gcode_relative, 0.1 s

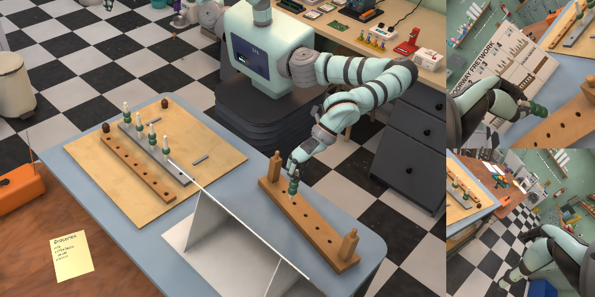R 411 -375 293, 0 0 -100, 100 0 0, 81, tips 13 -10 103, 18 89 104, 3 90 105. L 446 500 169, 2 0 -100, -99 11 -2, 9, tips 13 -29 104, 18 -51 105, 3 -49 105. Base. Camera 1132 942 993, -50 -53 -69, -75 66 4

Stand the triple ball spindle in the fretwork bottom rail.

T2 G91 G1 X-3.1 Y9.0 Z-2.7 A0.0 B0.0 C0.0 S0.0
